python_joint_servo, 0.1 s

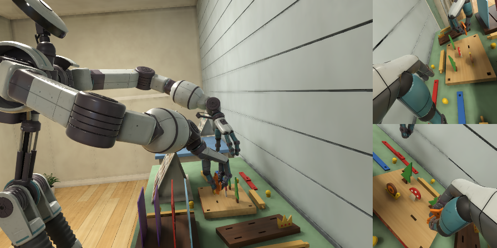R joints 82 44 -92 106 37 -55 61, 696 -94 877, 0 1 -100, 96 29 1, 1, tips 21 46 153, 30 67 155, 6 68 154. L joints 107 44 -120 74 137 -38 -61, 798 256 935, 0 0 -100, -43 90 0, 119, tips 21 14 152, 30 -130 154, 6 -130 154. Torso joints 535. Base. Camera 555 -1224 1252, 4 99 -11, 100 -5 -9
right.servo_j([1.428, 0.773, -1.604, 1.842, 0.640, -0.952, 1.062])
right.gripper.move(0.001)
right.move_thumb(0.021, 0.046, 0.153)
right.move_index(0.030, 0.067, 0.155)
right.move_middle(0.006, 0.068, 0.154)
left.servo_j([1.875, 0.767, -2.103, 1.300, 2.386, -0.667, -1.065])
left.gripper.move(0.119)
left.move_thumb(0.021, 0.014, 0.152)
left.move_index(0.030, -0.130, 0.154)
left.move_middle(0.006, -0.130, 0.154)
torso.move(0.535)
base.move(0.000, 0.000, 0.000)

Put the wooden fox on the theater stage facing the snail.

right.servo_j([1.405, 0.715, -1.581, 1.842, 0.565, -1.087, 1.232])
right.gripper.move(0.000)
right.move_thumb(0.023, 0.056, 0.149)
right.move_index(0.029, 0.061, 0.152)
right.move_middle(0.006, 0.064, 0.152)
left.servo_j([1.878, 0.768, -2.103, 1.302, 2.385, -0.667, -1.064])
left.move_thumb(0.021, 0.013, 0.152)
